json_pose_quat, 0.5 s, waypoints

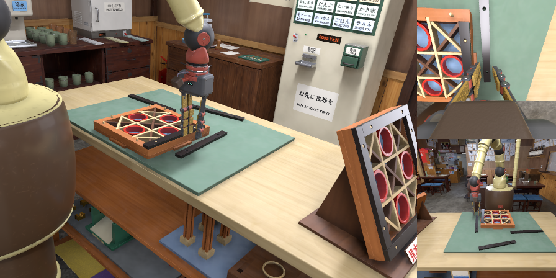R 481 -248 82, 1 1 -100, 8 -100 0, 31. Base. Camera -249 -889 507, 71 56 -42, 65 -76 8
{"arm": {"position": [0.481, -0.248, 0.082], "rotation": [0.002, -0.999, -0.038, -0.005], "gripper": 0.031}, "base": [0.000, 0.000, 0.000]}

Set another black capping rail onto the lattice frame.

{"arm": {"position": [0.496, -0.246, 0.059]}}
